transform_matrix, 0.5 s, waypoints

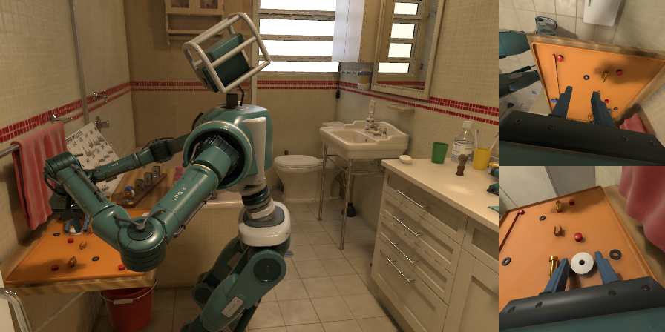R 563 38 19, -16 81 -57, 98 20 0, 48. L 399 264 147, 2 -36 -93, 100 7 0, 36. Base. Camera -60 1086 590, 3 -95 -30, -100 -3 2
right matrix: -0.111 0.981 -0.160 0.563 0.560 0.195 0.805 0.038 0.821 0.000 -0.571 0.019; gripper: 0.048
left matrix: -0.066 0.998 0.024 0.399 0.929 0.070 -0.363 0.264 -0.364 -0.001 -0.932 0.147; gripper: 0.036
base: 0.000 0.000 0.000

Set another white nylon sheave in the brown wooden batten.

right matrix: -0.106 0.982 -0.153 0.563 0.561 0.187 0.807 0.037 0.821 0.000 -0.571 0.023; gripper: 0.035
left matrix: -0.066 0.998 0.024 0.400 0.929 0.070 -0.363 0.264 -0.364 -0.001 -0.932 0.147
